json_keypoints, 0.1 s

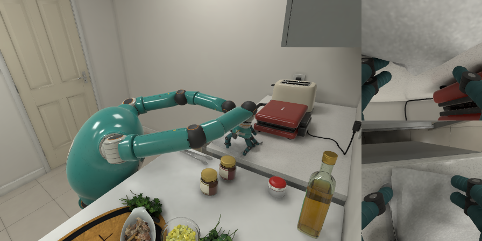R 639 -127 26, -13 15 -98, -69 70 20, 71, tips 0 -45 145, 12 43 146, -12 44 146. L 766 -53 29, 60 -13 -79, 36 92 12, 78, tips 0 48 146, 12 -48 147, -12 -47 147. Camera 304 -970 614, 6 90 -43, 99 -10 -7
{"right": {"points": [654.8, -144.1, 143.2, 670.0, -158.4, 16.5, 607.2, -94.8, 34.6], "thumb": [0.0, -44.6, 144.7], "index": [11.5, 43.3, 146.0], "middle": [-11.5, 43.9, 146.2]}, "left": {"points": [693.5, -36.8, 123.6, 783.6, -7.4, 35.2, 748.0, -97.9, 23.2], "thumb": [0.0, 48.1, 145.9], "index": [11.5, -47.5, 147.1], "middle": [-11.5, -46.5, 146.9]}}

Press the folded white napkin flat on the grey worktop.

{"right": {"points": [653.8, -145.8, 142.6, 668.9, -160.0, 15.9, 606.1, -96.3, 34.1], "thumb": [0.0, -44.2, 144.9], "index": [11.5, 43.2, 145.3], "middle": [-11.5, 43.3, 145.8]}, "left": {"points": [694.1, -37.3, 122.2, 784.5, -7.0, 34.1, 748.7, -98.6, 21.6], "thumb": [0.0, 47.9, 145.9], "index": [11.5, -48.7, 147.2], "middle": [-11.5, -46.9, 146.9]}}
